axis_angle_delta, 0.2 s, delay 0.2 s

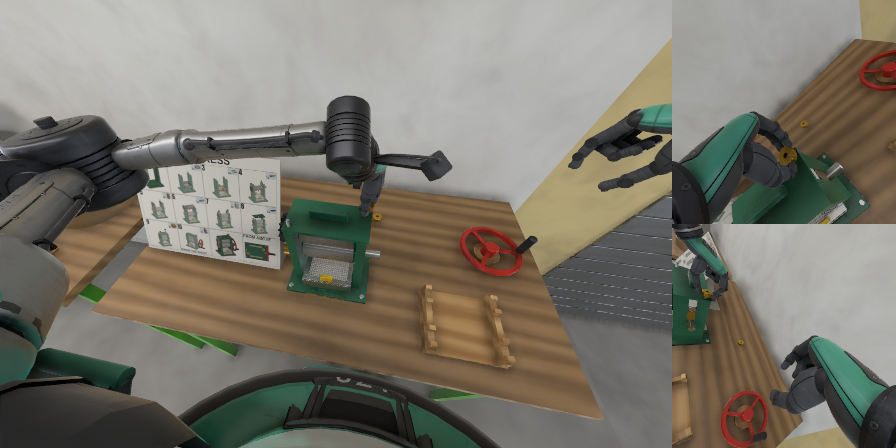R 458 -345 346, 11 20 -97, 71 67 21, 21, tips 15 22 125, 15 73 126, 6 44 74, -10 40 66, -22 39 59. L 425 7 249, 0 0 -100, -98 19 0, 23, tips 15 -26 124, 23 -64 125, 6 -65 126, -10 -43 56, -22 -42 51. Base. Head 10 48. Camera 94 14 574, 63 12 -77, 17 -98 -1

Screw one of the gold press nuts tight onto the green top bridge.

right position: 0.0 0.0 0.0; gripper: 2.2; thumb: 0.0 0.0 0.0; index: 0.0 0.0 0.0; middle: 0.0 0.0 0.0; ring: 0.0 0.0 0.0; little: 0.1 0.0 -0.1
left position: 0.0 0.1 -0.3; rotation: -0.01 -0.04 -1.00 0.7; gripper: 0.8; thumb: 0.1 -1.0 -0.2; index: -0.1 0.3 -0.1; middle: 0.0 0.6 -0.2; ring: 0.0 0.0 0.0; little: 0.0 0.0 0.0
base: 0.0 0.0 0.0
